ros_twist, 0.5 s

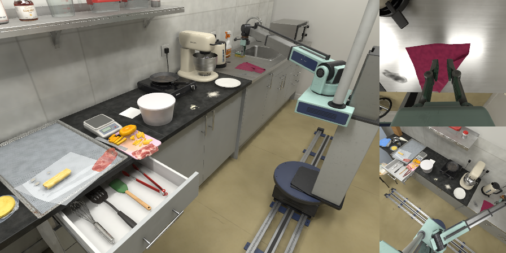R 860 -465 247, 1 0 -100, 6 -100 0, 19. Base. Camera -126 1579 834, 53 -66 -53, -78 -62 0

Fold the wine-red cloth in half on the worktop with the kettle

twist: {linear: {x: 0.019, y: -0.109, z: -0.089}, angular: {x: 0.00, y: 0.00, z: 0.03}}
gripper: {position: 0.019}
cmd_vel: {linear: {x: 0.000, y: 0.000}, angular: {z: 0.000}}
